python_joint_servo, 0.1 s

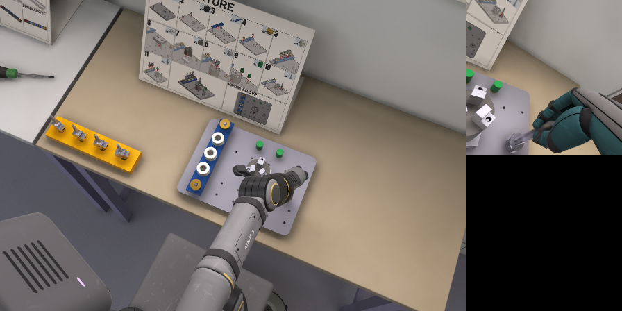R joints -1 -27 0 142 -31 35 52, 369 -34 108, 3 2 -100, 87 -49 2, 3, tips 9 33 104, 18 45 104, 5 52 105. Torso joints 475. Base. Camera 9 -63 1126, 34 16 -93, 44 -90 1
arm.servo_j([-0.019, -0.478, -0.003, 2.486, -0.539, 0.602, 0.903])
arm.gripper.move(0.003)
arm.move_thumb(0.009, 0.033, 0.104)
arm.move_index(0.018, 0.045, 0.104)
arm.move_middle(0.005, 0.052, 0.105)
torso.move(0.475)
base.move(0.000, 0.000, 0.000)

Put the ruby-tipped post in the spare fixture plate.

arm.servo_j([0.085, -0.428, 0.167, 2.446, -0.598, 0.713, 1.203])
arm.gripper.move(0.000)
arm.move_thumb(0.012, 0.041, 0.101)
arm.move_index(0.018, 0.044, 0.104)
arm.move_middle(0.005, 0.047, 0.102)
